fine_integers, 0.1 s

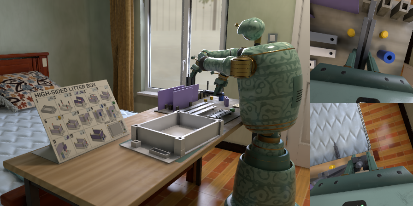R 732 -292 935, 50 1 -87, 3 -100 0, 30. L 450 -184 856, 34 -1 -94, -4 -100 0, 29. Base. Camera -491 1636 1265, 62 -75 -23, -77 -64 0
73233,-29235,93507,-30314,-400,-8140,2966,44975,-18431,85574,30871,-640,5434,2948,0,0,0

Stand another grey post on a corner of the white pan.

73160,-29172,95526,-30314,-389,-8145,0,44673,-17897,90376,30899,-628,5447,0,5,-5,0
